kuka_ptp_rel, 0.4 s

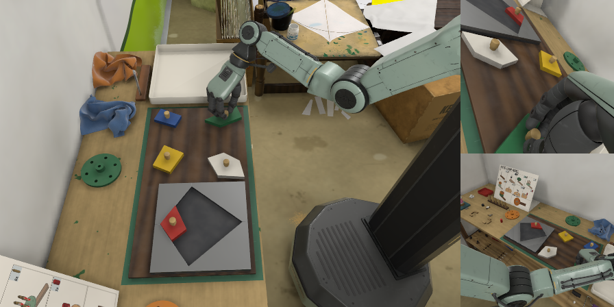R joints 59 29 68 37 -91 -80, 478 -428 46, 0 0 -100, 92 39 0, 12, tips 20 40 149, 31 71 150, 8 71 150, -13 48 80. Torso joints 655. Camera 695 332 876, -17 -57 -80, -96 29 0

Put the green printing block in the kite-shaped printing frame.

PTP_REL {A1 -0.26, A2 -0.41, A3 4.73, A4 0.00, A5 -3.01, A6 3.20}
GRIP(0.0)
SET_thumb({thumb_x 1.9, thumb_y 19.8, thumb_z -7.8})
SET_index({index_x -1.7, index_y -11.0, index_z -3.4})
SET_middle({middle_x -1.0, middle_y -10.2, middle_z -4.3})
SET_ring({ring_x 0.0, ring_y 0.0, ring_z -3.3})
